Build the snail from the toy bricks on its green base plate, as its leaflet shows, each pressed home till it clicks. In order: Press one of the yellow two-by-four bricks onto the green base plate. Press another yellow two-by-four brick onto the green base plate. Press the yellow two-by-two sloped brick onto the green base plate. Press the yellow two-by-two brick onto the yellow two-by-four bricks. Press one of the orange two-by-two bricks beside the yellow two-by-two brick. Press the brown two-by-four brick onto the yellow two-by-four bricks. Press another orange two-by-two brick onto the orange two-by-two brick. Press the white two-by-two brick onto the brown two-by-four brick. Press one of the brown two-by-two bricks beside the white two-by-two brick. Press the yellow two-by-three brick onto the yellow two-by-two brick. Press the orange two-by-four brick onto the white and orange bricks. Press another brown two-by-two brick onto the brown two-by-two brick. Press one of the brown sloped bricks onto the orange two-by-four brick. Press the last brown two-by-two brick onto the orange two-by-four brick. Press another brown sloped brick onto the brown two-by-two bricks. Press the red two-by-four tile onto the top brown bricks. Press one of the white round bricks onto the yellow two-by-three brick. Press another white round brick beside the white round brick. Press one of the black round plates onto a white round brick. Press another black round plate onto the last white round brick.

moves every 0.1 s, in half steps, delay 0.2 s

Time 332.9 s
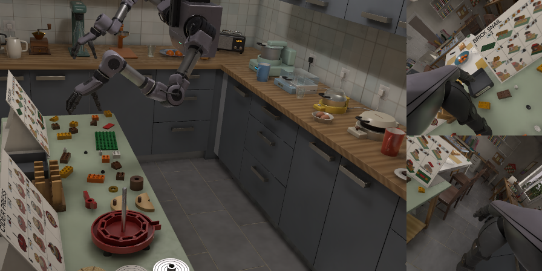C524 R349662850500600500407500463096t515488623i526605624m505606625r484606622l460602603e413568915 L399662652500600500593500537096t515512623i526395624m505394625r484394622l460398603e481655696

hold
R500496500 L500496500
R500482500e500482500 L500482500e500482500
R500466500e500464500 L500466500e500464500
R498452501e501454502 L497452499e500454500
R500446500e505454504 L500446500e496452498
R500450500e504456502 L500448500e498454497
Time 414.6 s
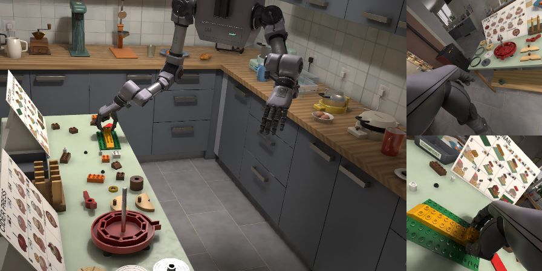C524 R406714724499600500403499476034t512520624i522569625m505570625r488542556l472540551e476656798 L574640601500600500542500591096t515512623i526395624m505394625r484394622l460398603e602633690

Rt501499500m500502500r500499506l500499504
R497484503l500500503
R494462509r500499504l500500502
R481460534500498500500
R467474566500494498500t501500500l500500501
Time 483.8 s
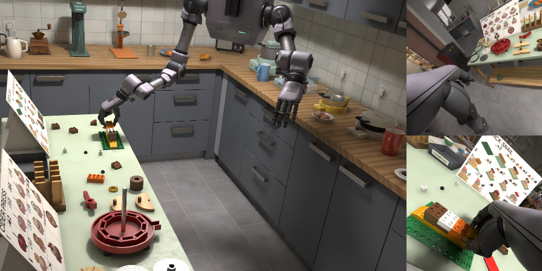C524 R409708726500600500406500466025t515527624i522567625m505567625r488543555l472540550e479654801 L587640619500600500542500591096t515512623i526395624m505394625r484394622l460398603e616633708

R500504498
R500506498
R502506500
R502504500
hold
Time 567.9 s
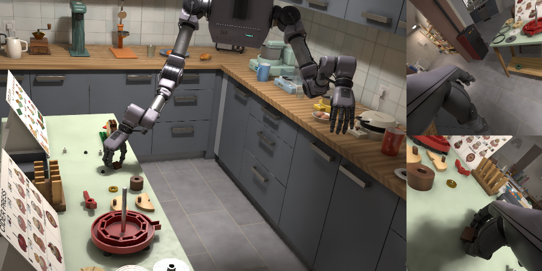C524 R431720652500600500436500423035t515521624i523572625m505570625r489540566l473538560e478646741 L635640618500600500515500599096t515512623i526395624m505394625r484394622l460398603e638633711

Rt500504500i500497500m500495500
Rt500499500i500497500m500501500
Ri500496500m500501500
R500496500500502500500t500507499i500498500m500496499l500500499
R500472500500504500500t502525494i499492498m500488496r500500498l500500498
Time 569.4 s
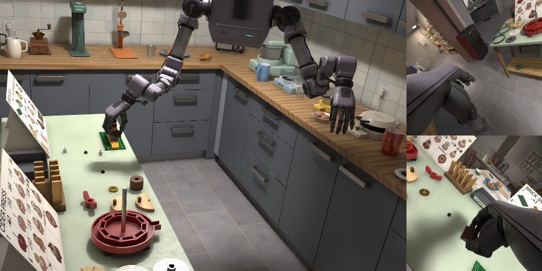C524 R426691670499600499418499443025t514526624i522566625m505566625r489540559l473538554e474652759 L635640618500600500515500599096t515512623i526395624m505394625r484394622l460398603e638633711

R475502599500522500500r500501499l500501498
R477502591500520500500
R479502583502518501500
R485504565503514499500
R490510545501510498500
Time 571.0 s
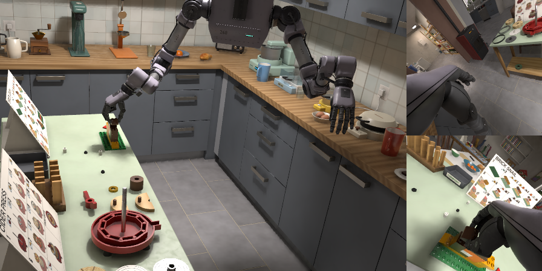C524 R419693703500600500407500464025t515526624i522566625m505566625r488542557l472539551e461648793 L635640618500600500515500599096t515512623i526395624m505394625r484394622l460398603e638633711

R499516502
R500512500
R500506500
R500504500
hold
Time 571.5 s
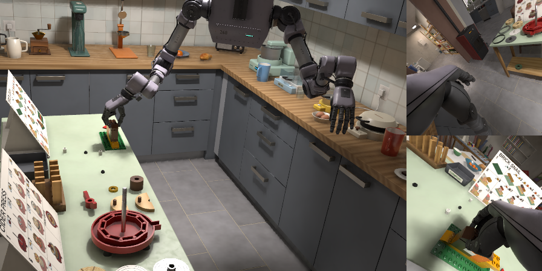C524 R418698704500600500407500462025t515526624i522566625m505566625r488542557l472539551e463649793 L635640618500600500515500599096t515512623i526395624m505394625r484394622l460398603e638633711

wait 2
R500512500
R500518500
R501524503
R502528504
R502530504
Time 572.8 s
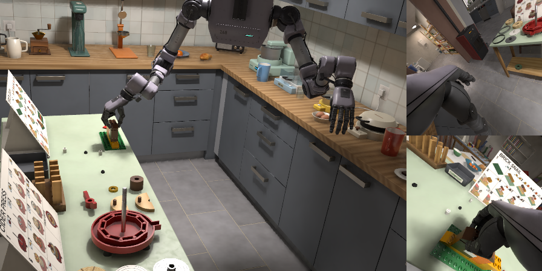C524 R418699703500600500407500462025t514524624i522564624m505564624r488542557l472539551e463649792 L635640618500600500515500599096t515512623i526395624m505394625r484394622l460398603e638633711

hold
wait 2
R503502502
R503498502
R503492502
R502490501
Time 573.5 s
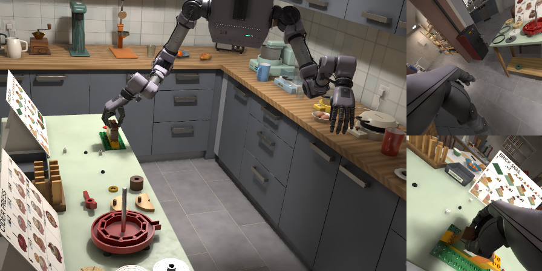C524 R418699704500600500407500462025t514524624i522564624m505564624r488542557l472539551e463649793 L635640618500600500515500599096t515512623i526395624m505394625r484394622l460398603e638633711

R500490500
hold
hold
hold
R497508501
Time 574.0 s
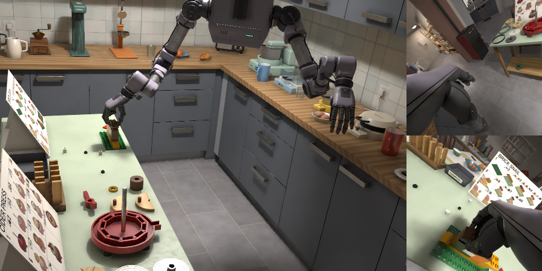C524 R419697704500600500407500463025t514524624i522564624m505564624r488542557l472539551e462649793 L635640618500600500515500599096t515512623i526395624m505394625r484394622l460398603e638633711

R495514501
R495516501
R497510501
R499510502
hold
R501512503
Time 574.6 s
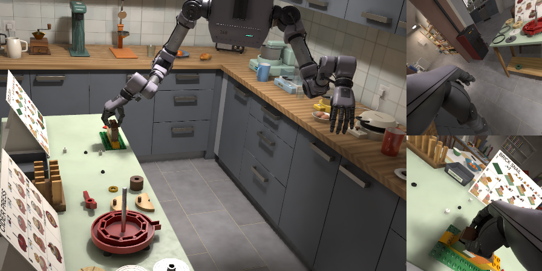C524 R418699704500600500407500462025t514524624i522564624m505564624r488542557l472539551e463649793 L635640618500600500515500599096t515512623i526395624m505394625r484394622l460398603e638633711

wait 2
R501504503
R501496503
R502498501
R503500499
R503504499
R502506501t505542482r500501499l500501500
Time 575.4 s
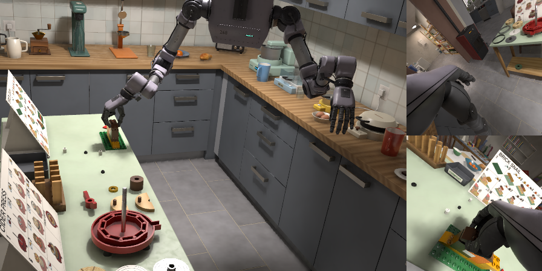C524 R418699704500600500407500463025t515524624i522564624m505564624r488542557l472539551e462649793 L635640618500600500515500599096t515512623i526395624m505394625r484394622l460398603e638633711

hold
R501506503
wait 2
R502502501
R502498501
hold
R502500501
R502502501
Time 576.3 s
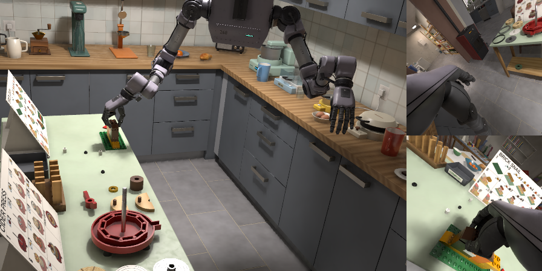C524 R418699704500600500407500463025t514524624i522564624m505564624r488543556l472540551e463649793 L635640618500600500515500599096t515512623i526395624m505394625r484394622l460398603e638633711

R502506501
R499506502
R499506502
hold
hold
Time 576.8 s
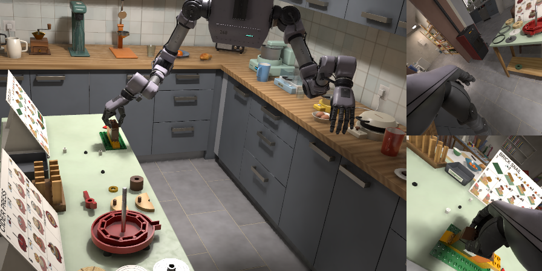C524 R418699704500600500407500463025t514524624i522564624m505564624r488543556l472540551e463649793 L635640618500600500515500599096t515512623i526395624m505394625r484394622l460398603e638633711

R502514501
R502520501
R500524500
R499524502
R501524503
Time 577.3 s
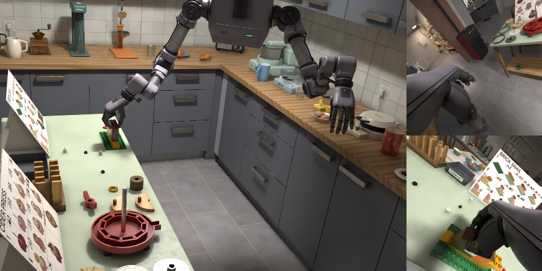C524 R418700704500600500407500462025t514524624i522564624m505564624r488543556l472540551e464649793 L635640618500600500515500599096t515512623i526395624m505394625r484394622l460398603e638633711

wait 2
R502522504
R502514504
R504508505
R502506504
hold
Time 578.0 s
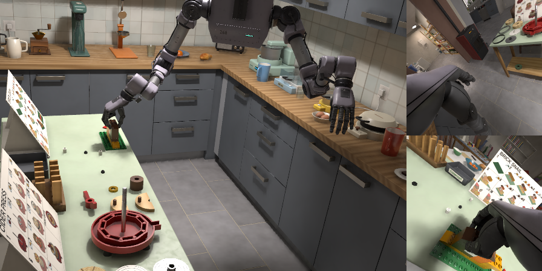C524 R418700704500600500407500462025t514523624i522563624m505563624r488543556l472540551e464649793 L635640618500600500515500599096t515512623i526395624m505394625r484394622l460398603e638633711

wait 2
R503512502
R503518502
R502524504
R502530504
hold
R504530505
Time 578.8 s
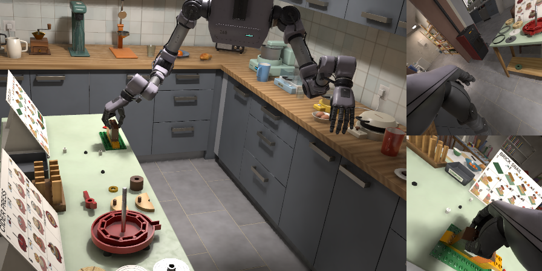C524 R418700704500600500407500462025t514523624i522563624m505563624r488543556l472540551e464649793 L635640618500600500515500599096t515512623i526395624m505394625r484394622l460398603e638632711

hold
R504526505t506544481i499484495m500483493
R504516505
R503508506
R504506505
R502506504
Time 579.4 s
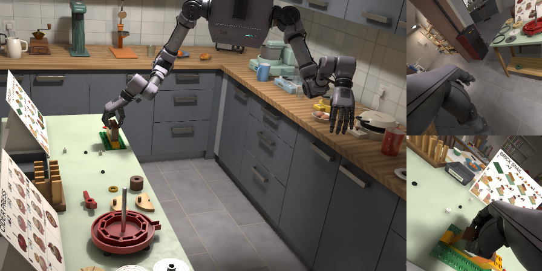C524 R418700704500600500407500462025t514523624i522563624m505563624r488543556l472540551e464649793 L635640618500600500515500599096t515512623i526395624m505394625r484394622l460398603e638633711

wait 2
Rt503523493i499491497m500490496
R503506502t499500500i500499500m500499500
Rt500499500i500501500m500501500
hold
R501504503t500500499i500501500m500501500
Ri500501500
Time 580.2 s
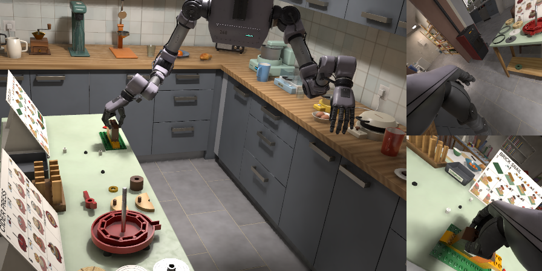C524 R418700704500600500407500462028t514521625i522565625m505565624r488543556l472540551e464649793 L635640618500600500515500599096t515512623i526395624m505394625r484394622l460398603e638633711

Rt500496500i500505500m500504500
Rt501493500i501510500m500510500r500498505l500499504
Rt501492500i501512500m500513500r500499505
Rt501496500m500509500r500499505l500499504
Ri500503501m500504501r500499505l500499504
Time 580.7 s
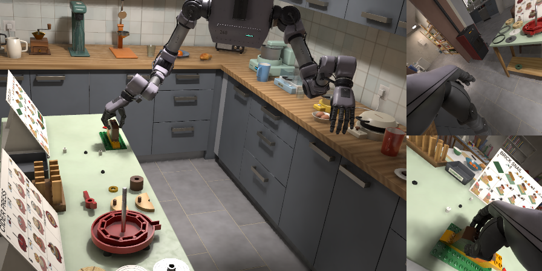C524 R418701704500600500407500463041t514517624i523573625m505572625r488542558l472540553e464649793 L635640618500600500515500599096t515512623i526395624m505394625r484394622l460398603e638633711

Rt500501501r500499505l500499504
R500496500t500501500r500499504l500499503
R502486501l500499502
R503472499
R499458497
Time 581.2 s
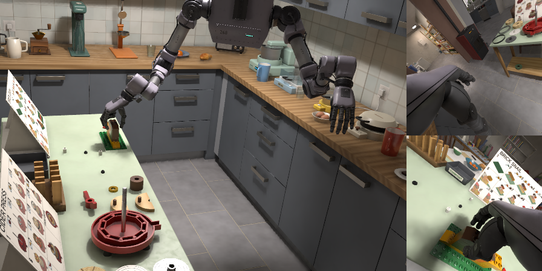C524 R418700704500600500407500463049t515515624i523578626m505579626r489540565l473538559e464649793 L635640618500600500515500599096t515512623i526395624m505394625r484394622l460398603e638633711

R499460497
R498478499
hold
hold
hold
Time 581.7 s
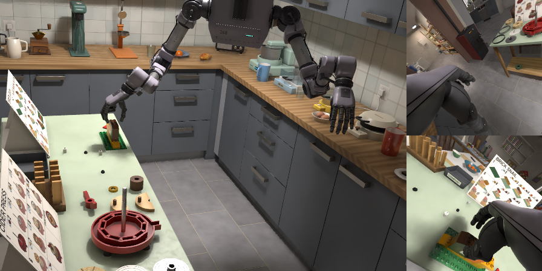C524 R419692704500600500407500463048t515515624i523578626m505579626r489540566l473537559e460648794 L635640618500600500515500599096t515512623i526395624m505394625r484394622l460398603e638633711

R503500502t500503501i500496500m500496500
R505500503t500505501i499494500m500495500
Rt500505500m500495500
Rt500505500i499494500m500495500
R500502500t500505500i499494500m500495500
Rt500505500i499494500m500494500
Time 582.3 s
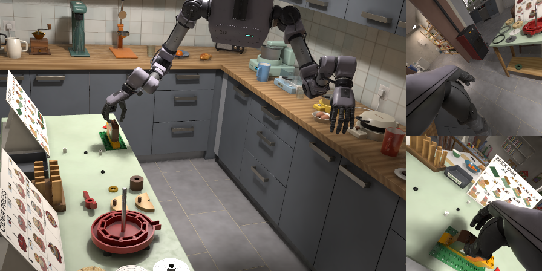C524 R419692704500600500407500463038t515520625i523572626m505574626r489540566l473537559e461648794 L635640618500600500515500599096t515512623i526395624m505394625r484394622l460398603e638633711

Rt500505500i499494500m500494500
Rt500506500i499494500m500494500
R500502500t500505500i499493500m500494500
Rt500505500i499493500m500494500
R500502500t500505500i499494500m500494500
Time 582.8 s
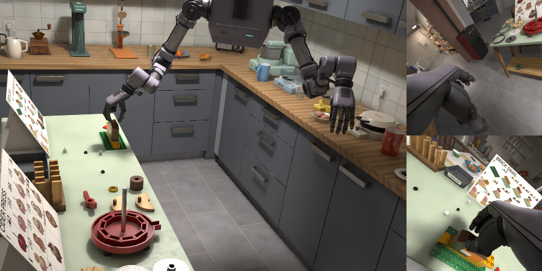C524 R419693704500600500407500462022t515527625i522563626m505565626r489540566l473537559e461648794 L635640618500600500515500599096t515512623i526395624m505394625r484394622l460398603e638633711

R500504500t500506500m500494500
R500512500t500506500
R500516500i500499499m500499499
R500518500t501507498i500497498m500496498l500500499
R502520501t500502500i500500499m500500501l500501500
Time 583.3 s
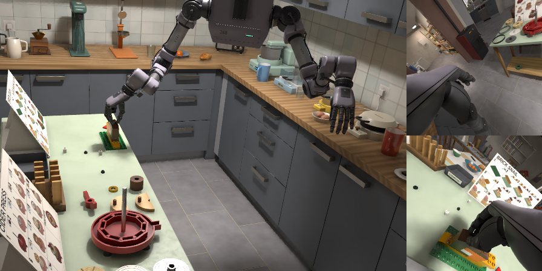C524 R419694704500600500407500463006t515535625i521556626m505556625r489540566l473537559e461648794 L635640618500600500515500599096t515512623i526395624m505394625r484394622l460398603e638633711

R503522502t501503500l500500501
R502524504t502507498i500500501m500502501l500500501
R502524504t503514496i500496499m500500499r500500498l500500498
R502522504t503517494i499494498m500499499r500500497
R501514505500502500500t503514496i500496498m500499500
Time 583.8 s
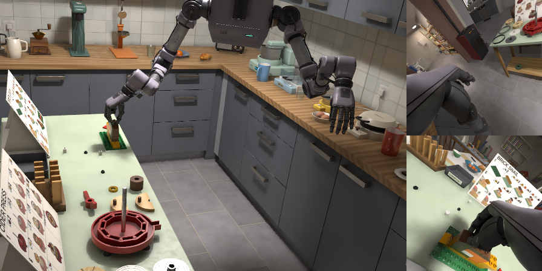C524 R419695704500600500407500462004t513535625i521555625m505553623r489540565l473538560e462649794 L635640618500600500515500599096t515512623i526395624m505394625r484394622l460398603e638633711

R501500505r500500497l500500498
R500490504t502508497i500497499m500498499r500500497l500500498
R498482503i500497499l500500498
R499482502t501504499i500498500m500498500r500500497l500500498
Rt500493502i500502501m500503502r500500506l500500504
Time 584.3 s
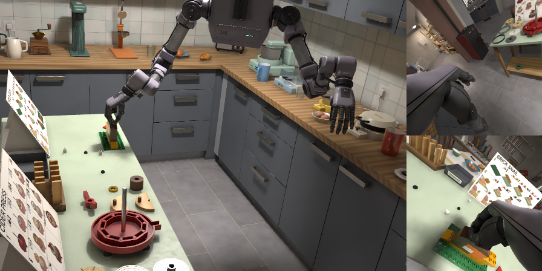C524 R419694705500600500407500463000t515544622i521553624m505553623r489540561l473538556e462649794 L635640618500600500515500599096t515512623i526395624m505394625r484394622l460398603e638633711

R502498501r500499506
R500498500
Ri500501500r500500502l500500501
hold
R500498500
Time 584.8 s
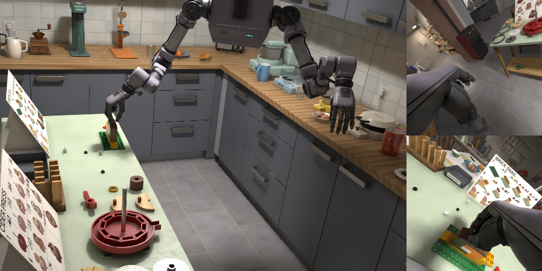C524 R419692705500600500407500463003t515538624i521556625m505556625r489540566l473538560e461648795 L635640618500600500515500599096t515512623i526395624m505394625r484394622l460398603e638633711

R500486500
R498474499
R499464497
R501462498
R500476500
R500492500
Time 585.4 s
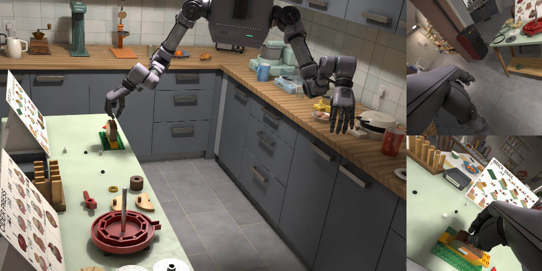C524 R419687704500600500407500463003t515538624i521556625m505556625r489540566l473538559e458647795 L635640618500600500515500599096t515512623i526395624m505394625r484394622l460398603e638633711

hold
R500500500
Ri500501500
Rt500495502i501507502m500497498
Rt499480503i502523504m500488485
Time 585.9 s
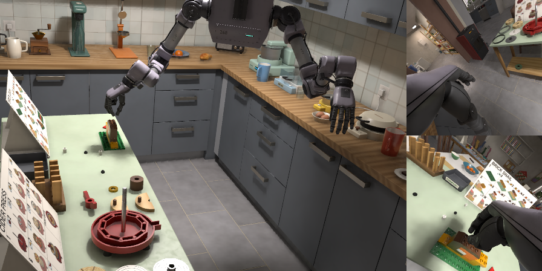C524 R419684705500600500407500463003t515538624i521556625m505556625r489540566l473538559e457646795 L635640618500600500515500599096t515512623i526395624m505394625r484394622l460398603e638633711

Rt500463502i504538502m500484466
Rt501458498i504540498m500491457
Rt501468496i503527496m500500465
hold
Rt500493498
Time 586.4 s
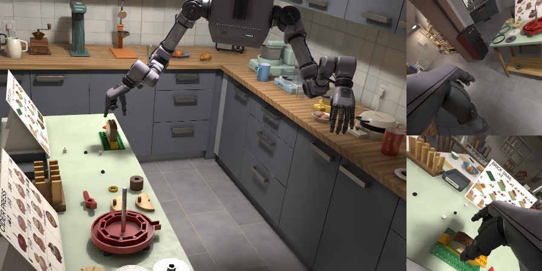C524 R419684705500600500407500463055t515499626i525597627m505541585r489540566l473538559e457646795 L635640618500600500515500599096t515512623i526395624m505394625r484394622l460398603e638633711

Rm500500499
R500500504t500501501i500496501
R492500525500508500500t500505501i499492501
R482500550500518500500t500509501i499490500
R474500573500528500500t500511501i499490500
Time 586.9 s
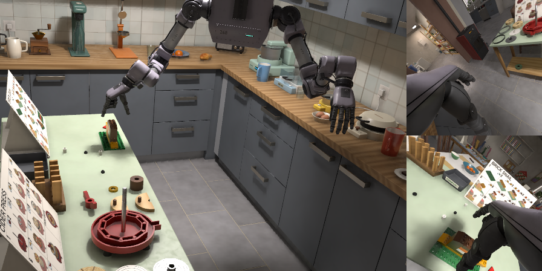C524 R419684705500600500407500464069t515489623i526602625m505544574r489540566l473538559e457646795 L635640618500600500515500599096t515512623i526395624m505394625r484394622l460398603e638633711

R470498587500534500500t500511501i499490496
R469498593500536500500i499490491
R469500597500536500500t500504497i500489487
R469504597503536499500t500506492i500490487
R467512596503536499500t500509488i500496493
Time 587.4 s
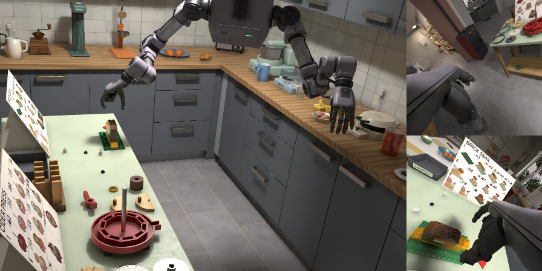C524 R412684726500600499400500490046t515503625i524584620m505544574r489540566l473538559e444632810 L635640618500600500515500599096t515512623i526395624m505394625r484394622l460398603e638633711

R471526590501536498500t500510485i500496497
R474542584500538500500t500509491i500500499
R480562567500536500500t500505502i499492498m500500499r500500499l500500499
R483578553500536500500t500499500i500499500m500499500r500501500l500499500
R491582536501532498500t500501498m500500501r500501500
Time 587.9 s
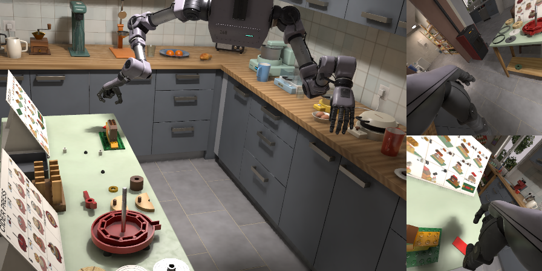C524 R405691749499600500403499523028t516516610i524576609m505544574r489540566l473538559e427605817 L635640618500600500515500599096t515512623i526395624m505394625r484394622l460398603e638633711

R497578521500528500500t501506496i500495499m500500499r500500499l500500499
R501564510502520501500t500498498i500501500m500501500r500499500l500501500
R502548504502514501500t500500499
R500528500t499499499i500504501m500500501r500500501l500500501
R498512499
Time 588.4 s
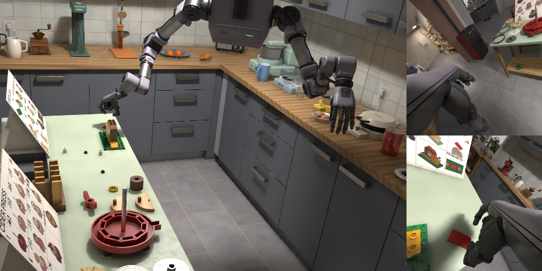C524 R403710757500600500411500546024t516518609i523571609m505544574r489540565l473538559e446629819 L635640618500600500515500599096t515512623i526395624m505394625r484394622l460398603e638633711

hold
hold
hold
R498514499
R498530499
R499536497
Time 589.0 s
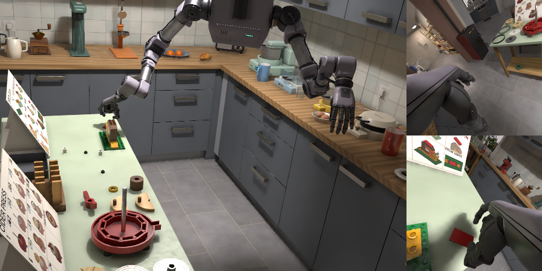C524 R403713757500600500412500547025t515519608i523574610m505544575r489540566l473538560e449633817 L635640618500600500515500599096t515512623i526395624m505394625r484394622l460398603e638633711

R499536497
R497536498
R498534499
R500522500
R500512500
